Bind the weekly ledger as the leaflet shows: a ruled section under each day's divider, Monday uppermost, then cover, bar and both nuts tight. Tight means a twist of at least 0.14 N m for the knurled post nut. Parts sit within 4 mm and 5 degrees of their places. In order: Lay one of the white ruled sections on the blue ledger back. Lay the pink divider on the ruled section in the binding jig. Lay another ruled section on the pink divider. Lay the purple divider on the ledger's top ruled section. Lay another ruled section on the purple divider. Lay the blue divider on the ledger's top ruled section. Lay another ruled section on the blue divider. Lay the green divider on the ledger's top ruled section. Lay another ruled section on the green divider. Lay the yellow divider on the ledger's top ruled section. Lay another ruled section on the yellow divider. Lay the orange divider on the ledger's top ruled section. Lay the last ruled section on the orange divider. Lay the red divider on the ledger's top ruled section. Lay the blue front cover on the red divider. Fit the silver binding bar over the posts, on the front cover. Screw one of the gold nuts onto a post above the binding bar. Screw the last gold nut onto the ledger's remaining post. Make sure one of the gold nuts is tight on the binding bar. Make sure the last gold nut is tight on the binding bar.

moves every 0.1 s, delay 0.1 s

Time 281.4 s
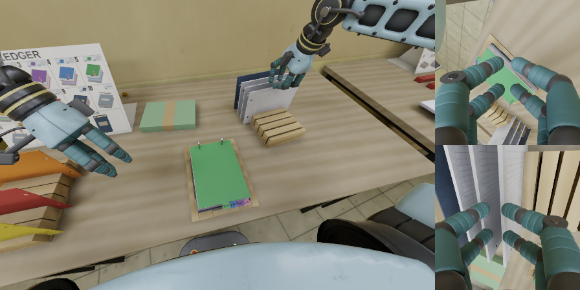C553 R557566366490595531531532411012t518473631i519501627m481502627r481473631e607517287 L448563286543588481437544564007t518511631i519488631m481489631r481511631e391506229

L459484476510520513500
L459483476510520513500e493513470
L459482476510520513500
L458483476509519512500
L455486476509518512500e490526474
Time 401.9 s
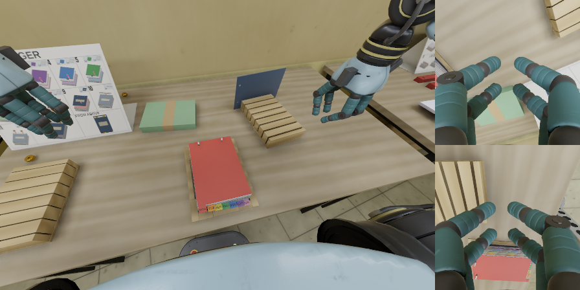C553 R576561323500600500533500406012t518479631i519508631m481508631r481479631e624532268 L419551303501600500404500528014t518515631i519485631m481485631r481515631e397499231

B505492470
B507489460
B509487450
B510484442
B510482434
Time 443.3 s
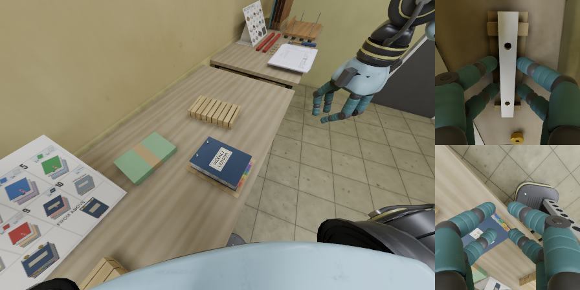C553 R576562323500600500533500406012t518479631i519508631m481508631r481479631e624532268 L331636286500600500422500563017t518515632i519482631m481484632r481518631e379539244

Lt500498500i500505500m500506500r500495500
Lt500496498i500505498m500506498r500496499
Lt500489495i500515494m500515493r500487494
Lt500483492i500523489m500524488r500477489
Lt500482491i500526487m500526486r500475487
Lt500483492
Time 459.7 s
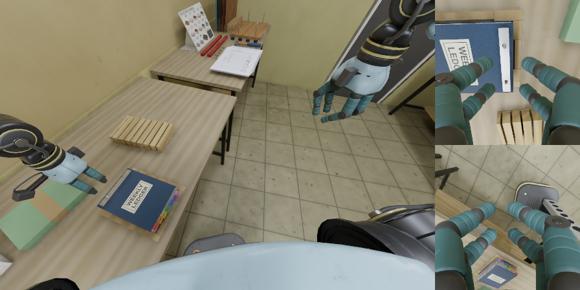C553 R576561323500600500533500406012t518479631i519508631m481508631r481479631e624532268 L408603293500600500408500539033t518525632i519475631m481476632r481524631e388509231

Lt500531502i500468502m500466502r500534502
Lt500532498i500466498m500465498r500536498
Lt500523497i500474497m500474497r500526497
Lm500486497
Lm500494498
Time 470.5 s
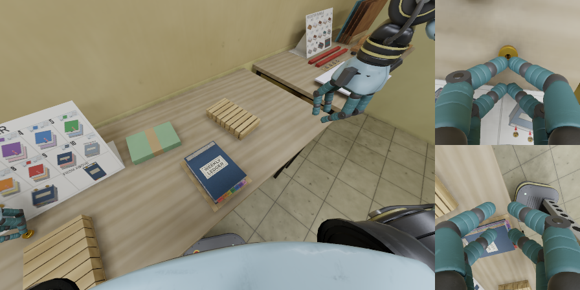C553 R576561323500600500533500406012t518479631i519508631m481508631r481479631e624532268 L344631267500600500430500428000t518508631i519493632m481492632r481507632e380527221

L500500499t500518500
Lr500512499
hold
hold
hold
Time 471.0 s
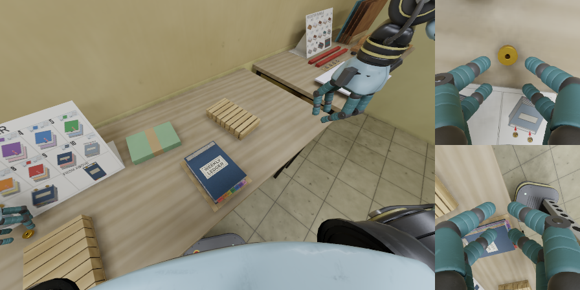C553 R576561323500600500533500406012t518479631i519508631m481508631r481479631e624532268 L344631267500600500430500428039t518528631i519472631m481472631r481528631e379527221

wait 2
L501500499
L501503499
L501507499
L501510499
L501512499
L501512499
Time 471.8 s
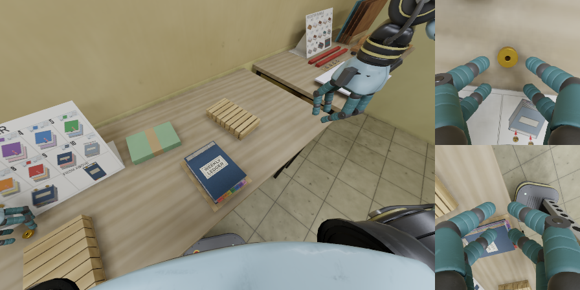C553 R576561323500600500533500406012t518479631i519508631m481508631r481479631e624532268 L344634267500600500430500428039t518528631i519472631m481472631r481528631e379529221

L500510499
L500507499
hold
L501501499
hold
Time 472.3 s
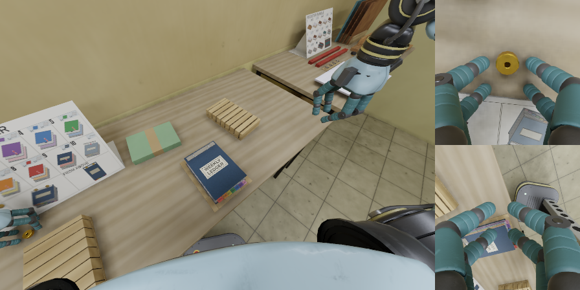C553 R576561323500600500533500406012t518479631i519508631m481508631r481479631e624532268 L344637267500600500430500428039t518528631i519472631m481472631r481528631e378532221

hold
Lt500487501i500510500
Lt500486500i500509500
Lt500486500i500509500
Lt500485498i500509499
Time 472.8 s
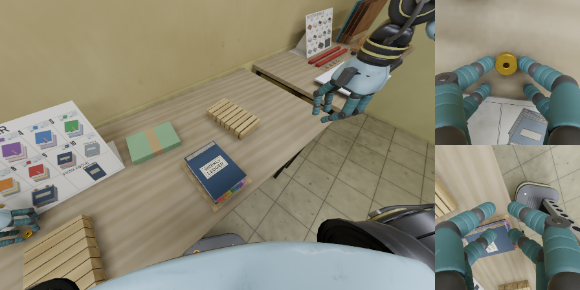C553 R576561323500600500533500406012t518479631i519508631m481508631r481479631e624532269 L344637267500600500430500428022t518517632i519478632m481472631r481528631e378531221

Lt500484497i500510499
Lt500485496i500512498
Li500514497
Lt500489496i500516496
hold
hold
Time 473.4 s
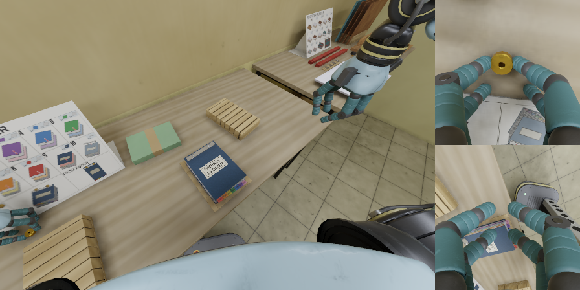C553 R576561323500600500533500406012t518479631i519508631m481508631r481479631e624532269 L344637267500600500430500429020t518512633i519476633m481472631r481528631e378531221

L500499500
L500497500
L500493500
L501489499
L501486499
L501486498
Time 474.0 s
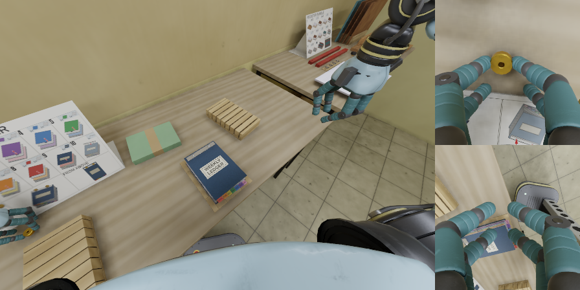C553 R576561323500600500533500406012t518479631i519508631m481508631r481479631e624532268 L344634267500600500430500428020t518511633i519475634m481472631r481528631e379529221

L500487499
L501490499
hold
hold
hold
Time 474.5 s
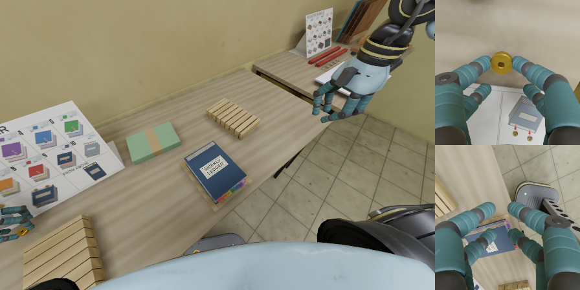C553 R576561323500600500533500406012t518479631i519508631m481508631r481479631e624532268 L344631267500600500430500428020t518511633i519475634m481472631r481528631e380527221

hold
L503492499
L506484500
L512469502501501499500
L517458504501502499500
L523451507501503499500
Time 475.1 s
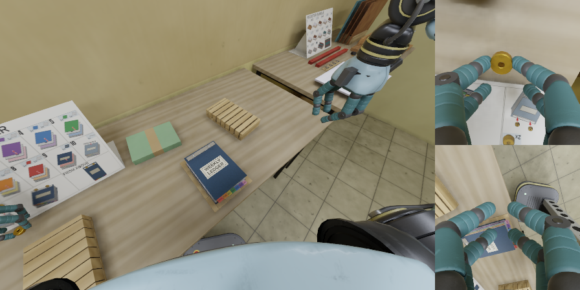C553 R576561323501600500533500406012t518479631i519508631m481508631r481479631e624532268 L347623267500600501430500429020t518511633i519475634m481472631r481528631e382521219

L529451510500503499500
L538459516500503499500e516474494
L546469523500503499500
L552479529500503498500
L555485532
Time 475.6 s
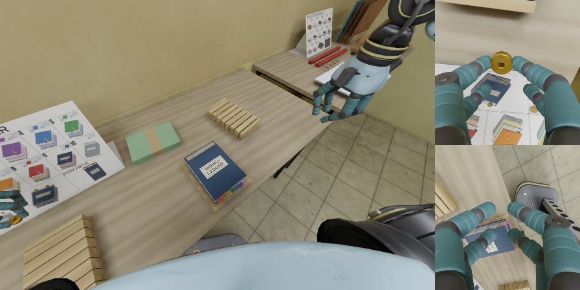C553 R576561323501600500533500406012t518479631i519508631m481508631r481479631e624532269 L361608275500600501427501432020t518511633i519475634m481472631r481528631e389510218

L556488534500502498500
L557489535501503499500
L558490536501503499500
L559491536501503499500
L560491536501502498500
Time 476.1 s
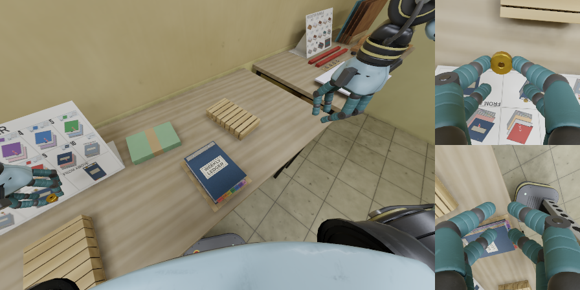C553 R576562323501600500533500406012t518479631i519508631m481508631r481479631e624532268 L383604288501600501425501434020t518511633i519475634m481472631r481528631e391506226

L560491535501502498500e502499529
L558491534501502498500e500503528
L554492531501503498500
L544493525
L533495519e502503519
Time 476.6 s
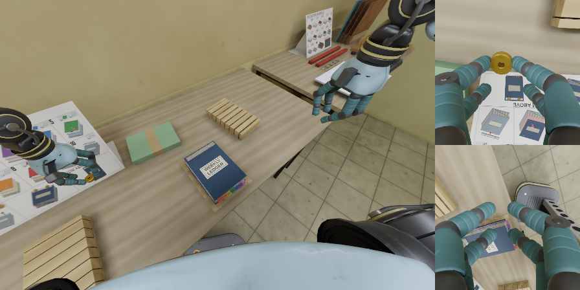C553 R576562323500600500533500406012t518479631i519508631m481508631r481479631e624532268 L405601301502600501422502437020t518511633i519475634m481472631r481528631e393505238

L520497511
hold
L503499501
hold
hold
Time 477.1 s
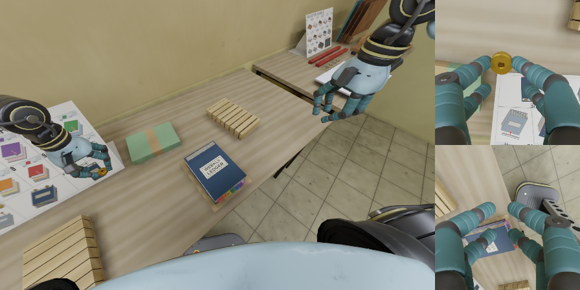C553 R576561323500600500533500406012t518479631i519508631m481508631r481479631e624532268 L410600304503600501422503437020t518511633i519475634m481472631r481528631e393505240

hold
B500499497
B501496487
B503492473
B504487458
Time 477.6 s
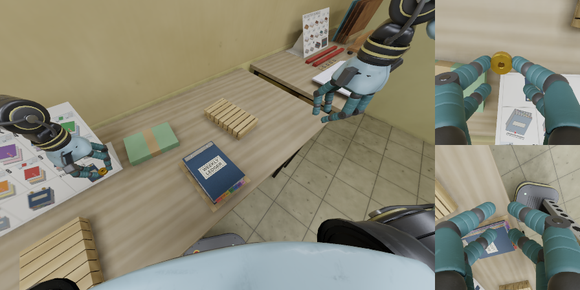C553 R576561323501600500533500406012t518479631i519508631m481508631r481479631e625532269 L410600305503600502422504437020t518511633i519475634m481472631r481528631e394505241

B505484445
B506480435
B506478428
B506477424
B506477422
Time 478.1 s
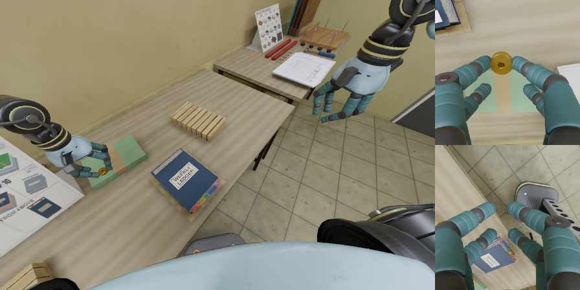C553 R576561323500600500533500406012t518479631i519508631m481508631r481479631e624532268 L410600304503600501422503437020t518511633i519475634m481472631r481528631e393505240

B506477424
B506479430
B505482438
B505485449
B504488462
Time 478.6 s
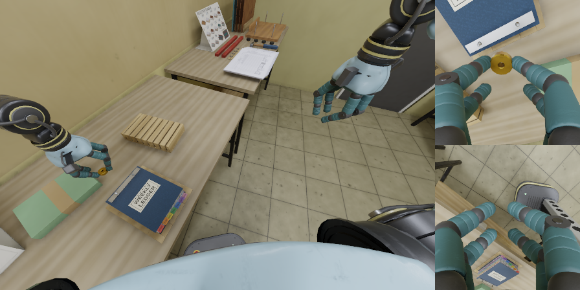C553 R576562323500600500533500406012t518479631i519508631m481508631r481479631e623532268 L410600304503600501422503437020t518511633i519475634m481472631r481528631e392505240

B502493477
hold
hold
hold
hold
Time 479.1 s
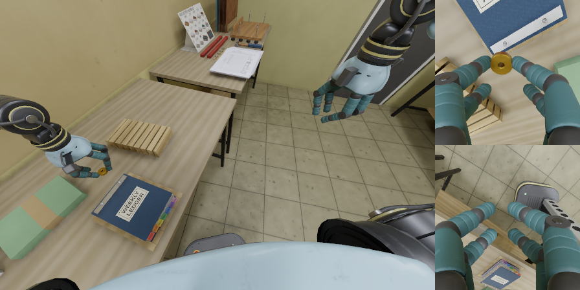C553 R576561323500600500533500406012t518479631i519508631m481508631r481479631e624532268 L410600304503600502422503437020t518511633i519475634m481472631r481528631e393505240

hold
hold
hold
hold
hold
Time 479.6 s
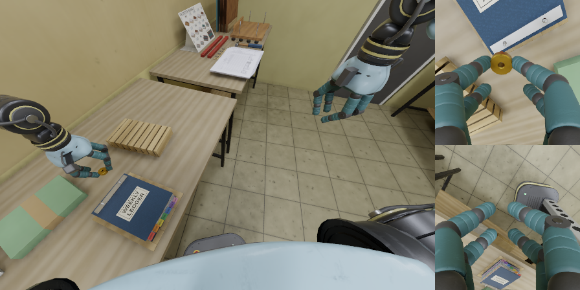C553 R576561323500600500533500406012t518479631i519508631m481508631r481479631e624532268 L410600304503600502422503437020t518511633i519475634m481472631r481528631e393505240

hold
hold
L500503499
L501507499
L501515499
L501522499
